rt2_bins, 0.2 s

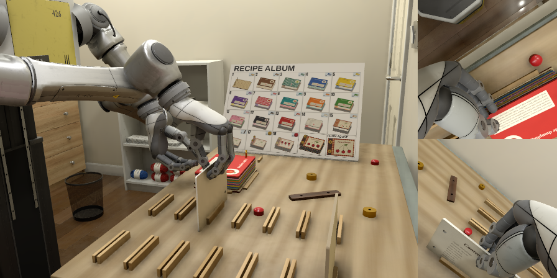R 652 -159 953, 0 0 -100, 100 8 0, 0, tips 17 41 134, 25 56 136, 6 55 134, -11 53 132. L 538 5 916, 91 2 -41, 41 10 91, 8, tips 16 -37 134, 24 -63 136, 6 -61 134, -11 -59 131. Base. Camera 912 -821 1198, -36 90 -25, 93 36 -4

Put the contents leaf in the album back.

0 128 128 128 128 128 128 255 128 128 128 128 128 128 128 128 128 128 128 128 126 127 128 128 128 128 231 128 128 128 129 128 128 128 127 128 128 125 128 128 128 128
